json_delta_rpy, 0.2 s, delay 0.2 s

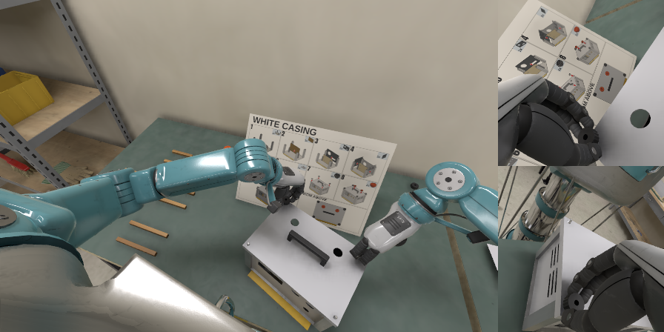R 395 -111 1007, 1 0 -100, -76 65 -1, 16, tips 15 31 124, 24 61 124, 7 62 124. L 444 109 1008, 0 1 -100, -86 51 1, 17, tips 16 -30 124, 23 -63 125, 6 -61 125. Base. Head 28 48. Camera 97 38 1515, 59 32 -74, 47 -88 0

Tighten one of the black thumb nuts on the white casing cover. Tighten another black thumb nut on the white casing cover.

{"right": {"position": {"x": 0.1, "y": -0.5, "z": 0.1}, "rotation": {"roll": -0.1, "pitch": 0.2, "yaw": -22.8}, "grip": 0.01, "thumb": {"thumb_x": -1.0, "thumb_y": -7.4, "thumb_z": 4.2}, "index": {"index_x": 0.5, "index_y": 3.7, "index_z": 1.8}, "middle": {"middle_x": -0.4, "middle_y": 4.5, "middle_z": 3.0}}, "left": {"position": {"x": -0.4, "y": 0.1, "z": -0.1}, "rotation": {"roll": -0.1, "pitch": 0.0, "yaw": -22.2}, "grip": 0.01, "thumb": {"thumb_x": -1.3, "thumb_y": 5.0, "thumb_z": 2.9}, "index": {"index_x": 0.8, "index_y": -2.5, "index_z": 1.3}, "middle": {"middle_x": 0.4, "middle_y": -2.4, "middle_z": 1.1}}}
